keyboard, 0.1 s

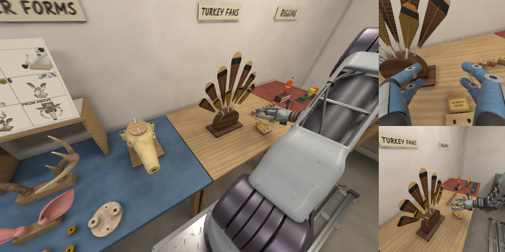R 462 447 655, -50 35 79, 87 18 46, 79, tips 18 -48 147, 18 47 147, -18 47 147, -18 -47 146. Base. Camera 590, 0 65 76, 100 0 0

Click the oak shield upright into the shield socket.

> d6 f13 q1 l3
